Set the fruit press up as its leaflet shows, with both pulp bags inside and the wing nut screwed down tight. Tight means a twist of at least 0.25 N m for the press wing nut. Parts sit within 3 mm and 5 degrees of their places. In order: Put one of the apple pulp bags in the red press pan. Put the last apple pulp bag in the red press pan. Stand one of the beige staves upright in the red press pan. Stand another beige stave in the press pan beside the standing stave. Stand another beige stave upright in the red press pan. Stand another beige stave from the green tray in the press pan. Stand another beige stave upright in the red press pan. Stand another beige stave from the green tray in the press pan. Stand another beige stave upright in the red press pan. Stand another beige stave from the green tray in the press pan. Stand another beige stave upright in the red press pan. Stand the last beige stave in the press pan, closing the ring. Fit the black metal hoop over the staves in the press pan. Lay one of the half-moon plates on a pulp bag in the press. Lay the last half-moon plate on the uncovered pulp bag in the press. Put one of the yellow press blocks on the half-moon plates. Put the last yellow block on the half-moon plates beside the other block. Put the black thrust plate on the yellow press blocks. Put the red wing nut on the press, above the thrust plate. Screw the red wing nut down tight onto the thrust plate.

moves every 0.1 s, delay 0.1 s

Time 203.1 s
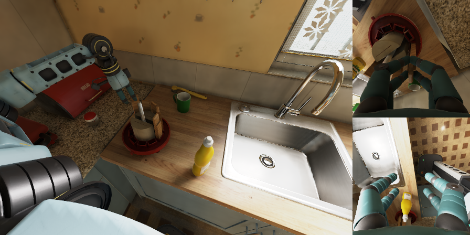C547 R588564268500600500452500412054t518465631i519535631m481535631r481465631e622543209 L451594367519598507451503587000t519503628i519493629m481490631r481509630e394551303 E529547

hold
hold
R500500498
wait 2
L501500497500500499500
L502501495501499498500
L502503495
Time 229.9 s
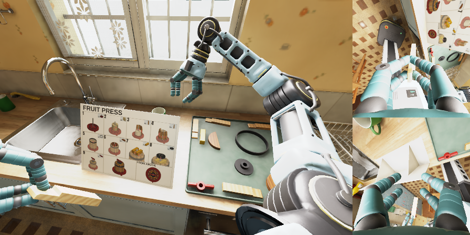C540 R506569366464590475579515440039t519472631i519528631m481527631r481473631e574551329 L434564277539592506542477588000t519502630i519493630m481488631r481507630e385528203 E466540

R526571542514484489500 L468503445484474514500e500508463
R525574541514484489500 L476502459488480511500
R525575540514484489500 L484502471491486508500
R525575541513484488500 L491501483
R525574540512484488500
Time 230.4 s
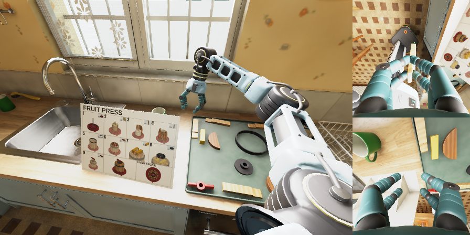C540 R517596384481597486591512461039t519473631i519528631m481527631r481473631e571556330 L422566257522597497511500599000t519502630i519493630m481488631r481507630e385531188 E466540

R524570538511485488500
R522563533510486489500 L500500498499500501500
R517549525509489491500
R512535517507492494500
R508520510
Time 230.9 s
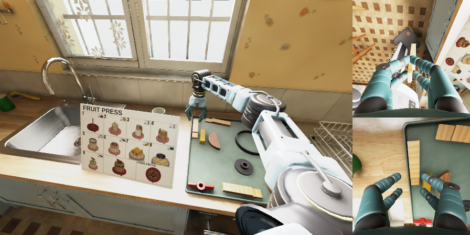C540 R526623399497600496598503481039t519473631i519528631m481527631r481473631e563563332 L420566255520598495508504600000t519502630i519493630m481488631r481507630e385531187 E466540

hold
hold
R500501500501500499500
R500500499
hold
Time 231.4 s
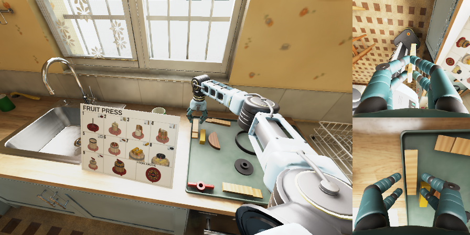C540 R528628402500600500599500485039t519473631i519528631m481527631r481473631e560564333 L420566255520598495508504600000t519502630i519493630m481488631r481507630e385531187 E466540

hold
R501506499
R501514499
R501521499500499500500
R501524499
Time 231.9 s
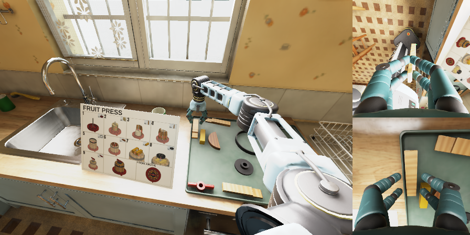C540 R528630402500600500599500485039t519473631i519528631m481527631r481473631e560565333 L420566255520598495508504600000t519502630i519493630m481488631r481507630e385531187 E466540

R501523499
R501520499501500500500
R500513498
R501506498
R506502498
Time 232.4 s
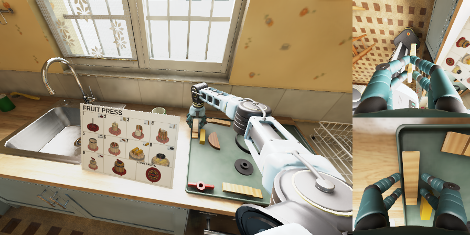C540 R528638402500600500599500486039t519473631i519528631m481527631r481473631e557569332 L420566255520598495508504600000t519502630i519493630m481488631r481507630e385531187 E466540

R512500497
R517499496
R518499496
R515499496r500505499
R510500497r500510498
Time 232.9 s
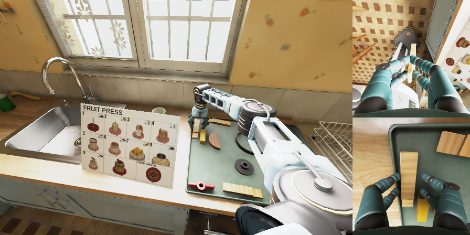C540 R532639402500600501599500486039t519472631i519528631m481527631r481464632e562569332 L421566255520598495508504600000t519502630i519493630m481488631r481507630e386531187 E466540

R506504498r500515498
R503507498i500495501m500495501r500501499
R503508498t500502500i500497500m500497500r500503499
R502507499t500510498i500486496m500486496r500516498
R502506499t500519494i500474489m500474489r500532494 L501499500
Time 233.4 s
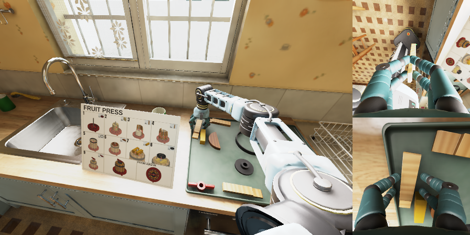C540 R534640402499600501599501485036t519473631i519525631m481524631r481457631e563569332 L421566255520598495508503600000t519502630i519493630m481488631r481507630e386531188 E466540

Rt500523491i500467484m500467483r500543489
Rm500477487
Rt499522491m500487494
Rr500537490
hold
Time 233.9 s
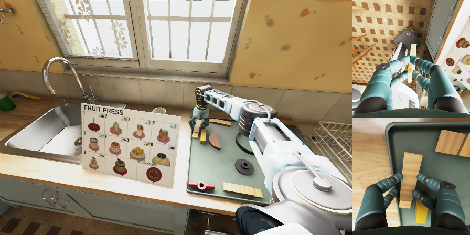C540 R533640402499600501599501486025t519477630i519518629m481509625r481462631e562569332 L421566255520598495508504600000t519502630i519493630m481488631r481507630e386531188 E466540

Rm500487495
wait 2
Rt500512496i500485494m500494497r500519497
R507505498t500500501i500501500m500500499r500501500
Rt500499500i500502500m500501500r500499500
R506504498
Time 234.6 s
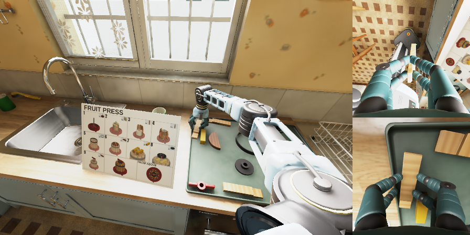C540 R533640402499600501599501486026t519476630i519518629m481508625r481461631e562569332 L421566255520598495508503600000t519502630i519493630m481488631r481507630e386531188 E466540

R504499499
R503491499
R502478499m500502501r500506501
R501467499i500499500r500507500
R500465498t500499500i500504501m500509502r500505500
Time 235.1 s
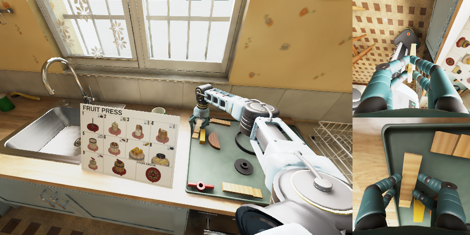C540 R534638401500600500599500485029t519475630i519520629m481509625r481459631e563568331 L420566255520598495508504600000t519502630i519493630m481488631r481507630e385531187 E466540

R500471497t500498501i500506502m500513504r500506500
R499482498i500506502m500514504r500507500
Rt500498501i500505501m500510503r500509500
R500496499m500507502
hold
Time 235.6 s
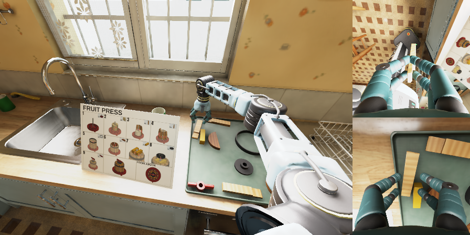C540 R533628401500600501599500486036t519473631i519526631m481523630r481468631e565565332 L420566255520598495508504600000t519502630i519493630m481488631r481507630e385531188 E466540

hold
hold
R500499500500505500500
R499500502500510500500
R498500504500514500500
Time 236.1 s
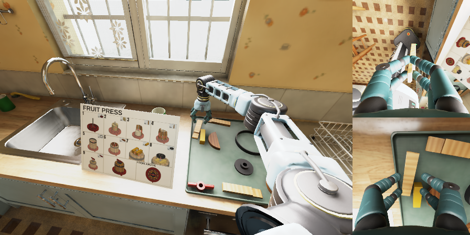C540 R533628401500600500599500485038t519473631i519527631m481527631r481472631e565564332 L420566255520598495508504600000t519502630i519493630m481488631r481507630e385531187 E466540

R497500504500514501500
R498499502500511500500
hold
hold
hold
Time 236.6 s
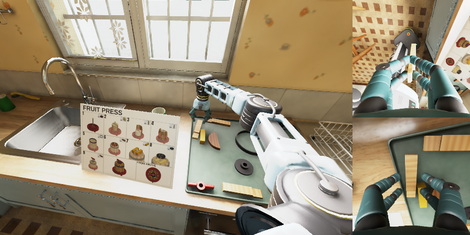C540 R533628403500600500595500469038t519473631i519527631m481527631r481472631e562565332 L420566255520598495508504600000t519502630i519493630m481488631r481507630e385531187 E466540

hold
R501506498
R502512498500501501500
R502520498
R503523498500502501500
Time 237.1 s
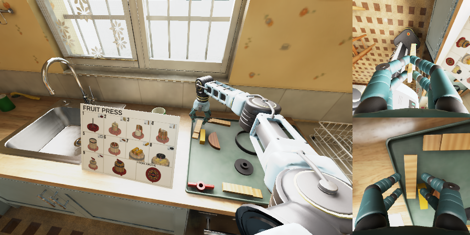C540 R533630403500600500595500468038t519473631i519527631m481527631r481472631e562565332 L420566255520598495508504600000t519502630i519493630m481488631r481507630e385531187 E466540

R502524499
R502523498
R500519499
R500516498
R500510498
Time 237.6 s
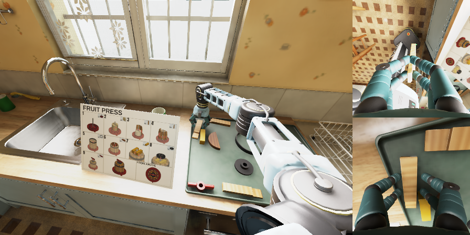C540 R533639403499600499594501467038t519473631i519527631m481527631r481472631e559569332 L420566255520598495508504600000t519502630i519493630m481488631r481507630e385531187 E466540

R501505498
R502502498
R503500498
hold
hold
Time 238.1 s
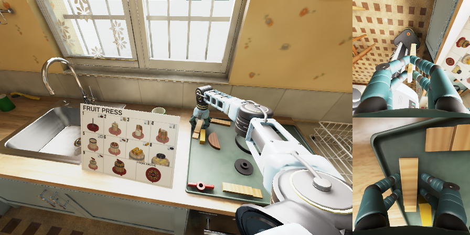C540 R534641403499600500594501467039t519473631i519527631m481527631r481472631e559570332 L420566255520598495508504600000t519502630i519493630m481488631r481507630e385531187 E466540

hold
R500500498t500506500i500495500m500495500r500506500
Rt500503500i500497500m500497500r500503500
Rt500510497i500485496m500485496r500515496
Rt500519493i500471489m500471489r500529489
